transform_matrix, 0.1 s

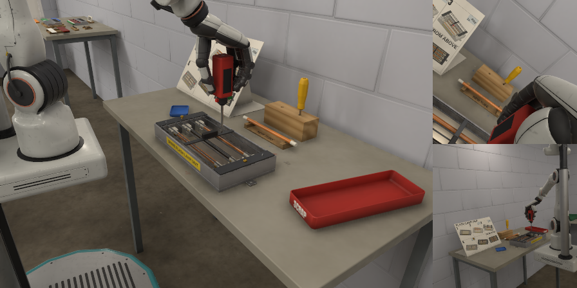R 493 -183 223, 4 0 -100, 99 13 4, 36, tips 21 39 176, 30 96 178, 6 96 178, -18 91 173, -39 93 155. Base. Camera 78 -965 506, 41 79 -46, 89 -46 0
matrix: -0.128 0.991 0.036 0.493 0.992 0.128 -0.001 -0.183 -0.006 0.035 -0.999 0.223; gripper: 0.036; thumb: 0.021 0.039 0.176; index: 0.030 0.096 0.178; middle: 0.006 0.096 0.178; ring: -0.018 0.091 0.173; little: -0.039 0.093 0.155
base: 0.000 0.000 0.000

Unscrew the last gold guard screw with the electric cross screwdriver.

matrix: -0.124 0.992 0.033 0.499 0.992 0.125 -0.013 -0.235 -0.017 0.032 -0.999 0.220; gripper: 0.021; thumb: 0.023 0.070 0.166; index: 0.029 0.075 0.172; middle: 0.006 0.084 0.174
